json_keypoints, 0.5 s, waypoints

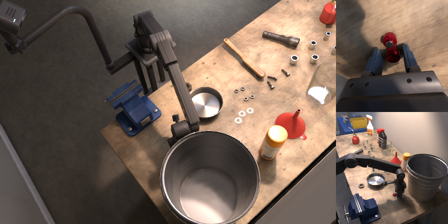R 543 -241 21, 0 0 -100, 27 96 0, 45. Camera 897 -462 1067, -44 24 -87, 62 78 -10
{"arm": {"points": [543.2, -240.7, 141.0, 534.3, -271.8, 21.0, 552.1, -209.3, 21.1]}}

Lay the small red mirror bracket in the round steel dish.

{"arm": {"points": [543.1, -241.6, 134.5, 540.2, -251.2, 14.5, 545.8, -231.6, 14.6]}}
